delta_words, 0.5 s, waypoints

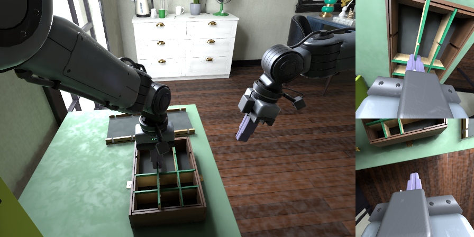R 176 370 447, -25 97 -3, -11 0 99, 0. L -59 442 420, 0 100 0, 99 0 11, 4. Camera 518, 0 57 82, 100 0 0

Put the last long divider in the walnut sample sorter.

R right 0 tipaway 0 L down 5 tipaway 0 close 4
